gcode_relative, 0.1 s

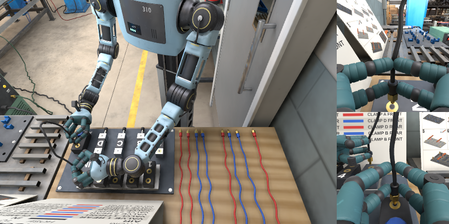R 538 -92 953, 87 50 0, 50 -87 0, 2, tips 19 -8 132, 19 10 132, -19 14 131, -19 -9 131. L 630 20 971, 53 -85 -3, -85 -53 0, 0, tips 18 8 108, 19 -7 108, -19 -11 108, -19 12 108. Base. Camera 670 483 1591, -52 -38 -77, -53 84 -6

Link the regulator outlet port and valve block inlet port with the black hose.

T1 G91 G1 X0.0 Y0.0 Z-1.2 A0.0 B0.0 C0.0 S0.0
